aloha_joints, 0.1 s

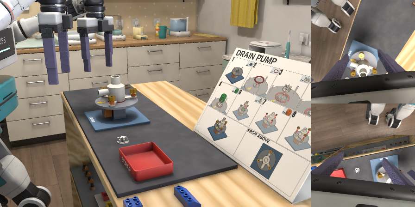R joints 107 47 -72 107 -68 115 -113, 384 -215 218, 0 0 -100, 0 100 0, 128. L joints 110 13 -85 79 -72 103 -149, 459 25 190, 0 0 -100, 61 79 0, 95. Torso joints 304. Camera 613 -1081 416, 4 95 -32, 100 -4 0
[1.925, 0.225, -1.483, 1.381, -1.256, 1.792, -2.595, 0.74, 1.874, 0.821, -1.248, 1.870, -1.180, 2.012, -1.969, 1.00, 0.304]

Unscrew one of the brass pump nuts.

[1.906, 0.168, -1.480, 1.316, -1.281, 1.789, -2.728, 0.71, 1.873, 0.821, -1.248, 1.870, -1.180, 2.012, -1.969, 1.00, 0.304]
